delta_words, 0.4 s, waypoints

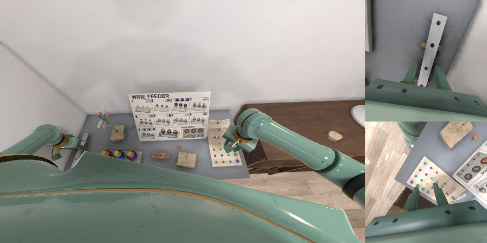R 218 529 186, 0 100 0, -80 0 60, 36. L -604 698 228, 0 100 0, -100 0 -5, 40. Base. Head 12 59. Camera 722, 0 86 52, 100 0 0

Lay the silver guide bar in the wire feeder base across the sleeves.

R down 1 tipaway 0 close 1 L right 0 close 40 B500500500 E500500
